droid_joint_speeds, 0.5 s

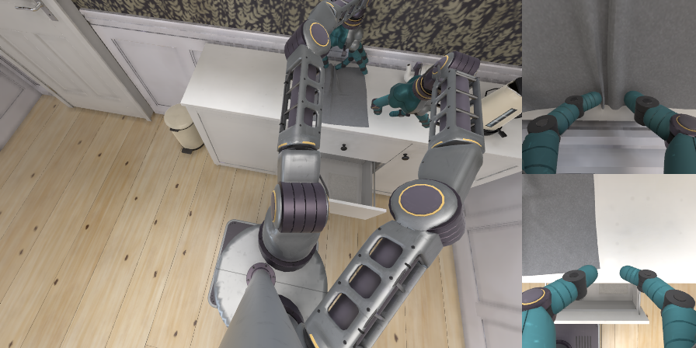R joints -57 90 37 32 138 -66 -103, 389 756 979, 0 34 -94, 100 1 0, 35, tips 0 -33 231, 37 164 206, 0 30 234, -37 164 206. L joints -78 -57 -113 45 -64 76 -60, 160 1105 890, 0 9 -100, -100 -1 0, 36, tips 0 40 232, 37 -164 207, 0 -25 235, -37 -164 206. Torso joints 62. Camera -39 65 1739, -7 36 -93, 98 19 0

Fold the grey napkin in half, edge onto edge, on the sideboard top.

[0.00, 0.00, 0.00, 0.00, 0.00, 0.00, 0.00, 0.82, 0.000, 0.000, 0.000, 0.000, 0.000, 0.000, 0.000, 0.000, 0.000, 0.000, 0.000, 0.000, 0.00, 0.00, 0.00, 0.00, 0.00, 0.00, 0.00, 0.91, 0.000, -0.013, 0.000, 0.000, 0.000, 0.000, 0.000, 0.015, 0.000, 0.000, 0.000, 0.000, 0.000]
